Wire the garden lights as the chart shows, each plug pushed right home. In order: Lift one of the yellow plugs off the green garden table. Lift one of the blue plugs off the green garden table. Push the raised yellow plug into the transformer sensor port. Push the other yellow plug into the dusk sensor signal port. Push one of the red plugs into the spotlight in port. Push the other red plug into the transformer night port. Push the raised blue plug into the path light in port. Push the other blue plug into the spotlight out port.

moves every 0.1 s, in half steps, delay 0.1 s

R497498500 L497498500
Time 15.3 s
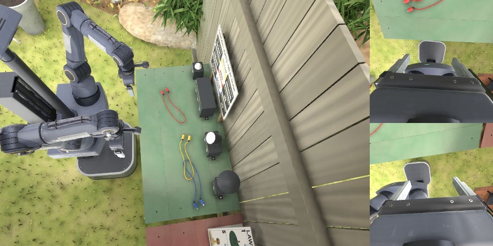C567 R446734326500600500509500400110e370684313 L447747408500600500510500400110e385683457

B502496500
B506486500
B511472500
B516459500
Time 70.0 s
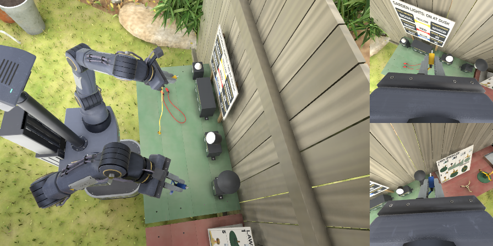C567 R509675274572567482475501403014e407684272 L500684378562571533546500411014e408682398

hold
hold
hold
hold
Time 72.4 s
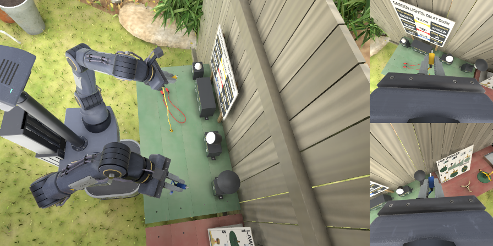C567 R509675274572566482475501403014e407684272 L500684378562571533546500411014e408682398

hold
hold
hold
hold
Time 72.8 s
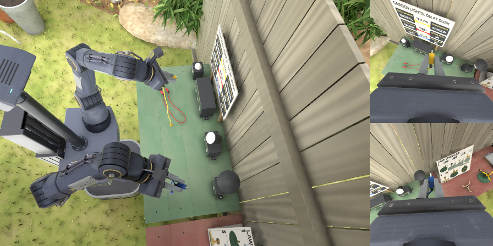C567 R509675274572566482475501403014e407684272 L500684378562571533546500411014e408682398

hold
hold
hold
hold
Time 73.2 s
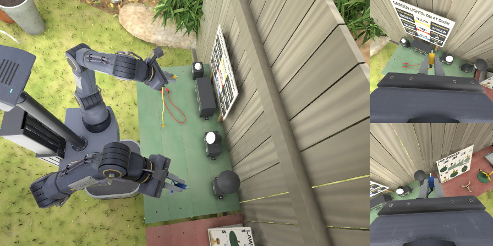C567 R509675274572566482475501403014e407684272 L500684378562571533546500411014e408682398

hold
hold
hold
hold
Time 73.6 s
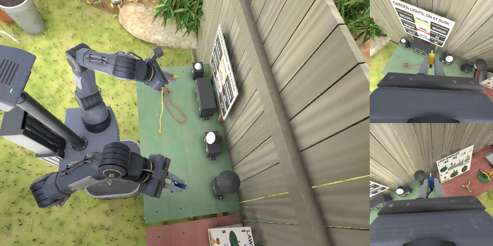C567 R509675274572566482475501403014e407684272 L500684378562571533546500411014e408682398

hold
hold
hold
hold
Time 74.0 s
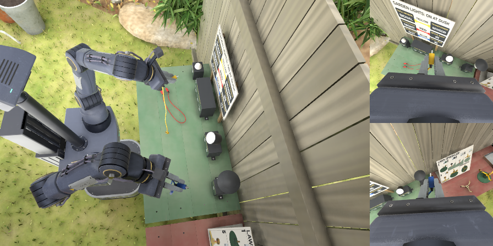C567 R509675274572566482475501403014e407684272 L500684378562571533546500411014e408682398

hold
hold
hold
hold
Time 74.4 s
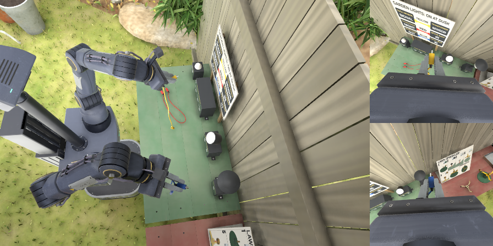C567 R509675274572566482475501403014e407684272 L500684378562571533546500411014e408682398

hold
hold
hold
hold
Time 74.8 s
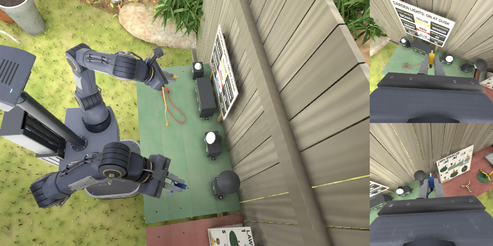C567 R509675274572566482475501403014e407684272 L500684378562571533546500411014e408682398

hold
hold
hold
hold
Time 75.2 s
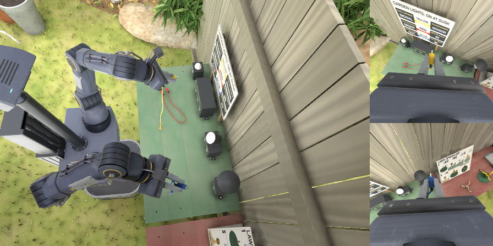C567 R509675274572566482475501403014e407684272 L500684378562571533546500411014e408682398

hold
hold
hold
hold
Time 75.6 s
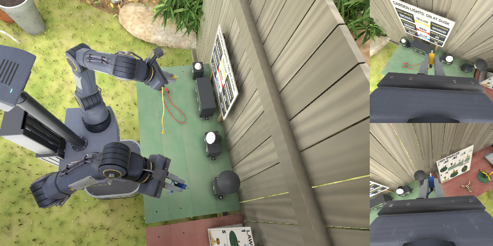C567 R509675274572567482475501403014e407684272 L500684378562571533546500411014e408682398

hold
hold
hold
hold
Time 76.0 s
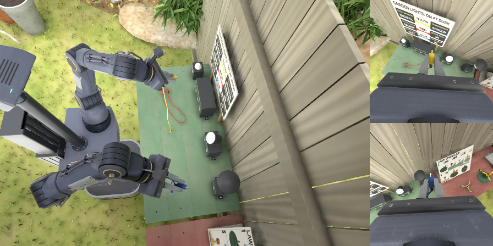C567 R509675274572566482475501403014e407684272 L500684378562571533546500411014e408682398

hold
hold
hold
hold
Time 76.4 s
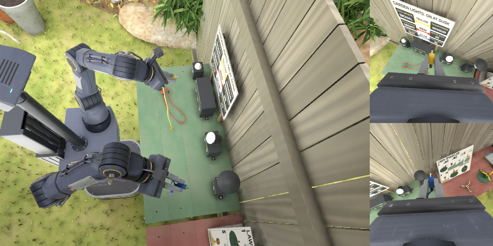C567 R509675274572566482475501403014e407684272 L500684378562571533546500411014e408682398

hold
hold
hold
hold
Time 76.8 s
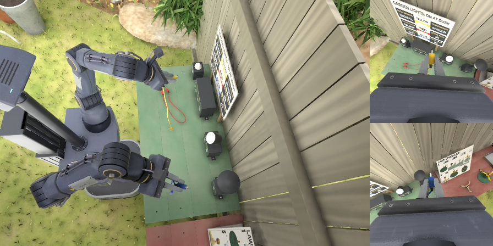C567 R509675274572566482475501403014e407684272 L500684378562571533546500411014e408682398

hold
hold
hold
hold
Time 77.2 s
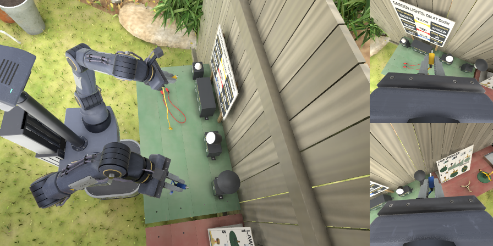C567 R509675274572566482475501403014e407684272 L500684378562571533546500411014e408682398

hold
hold
hold
hold
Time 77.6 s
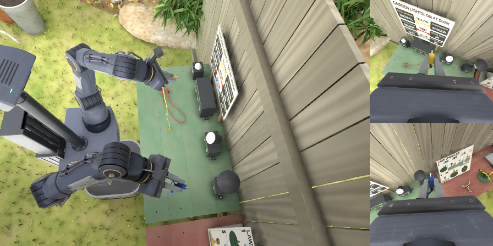C567 R509675274572567482475501403014e407684272 L500684378562571533546500411014e408682398

hold
hold
hold
hold
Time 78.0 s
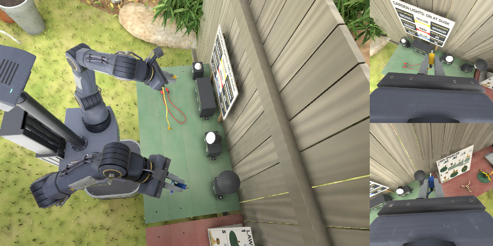C567 R509675274572566482475501403014e407684272 L500684378562571533546500411014e408682398

hold
hold
hold
hold
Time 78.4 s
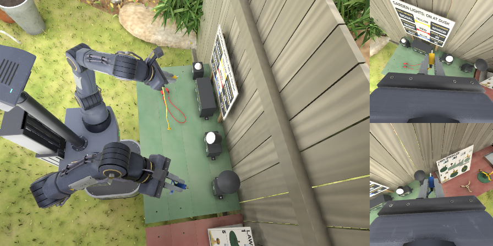C567 R509675274572566482475501403014e407684272 L500684378562571533546500411014e408682398

hold
hold
hold
hold
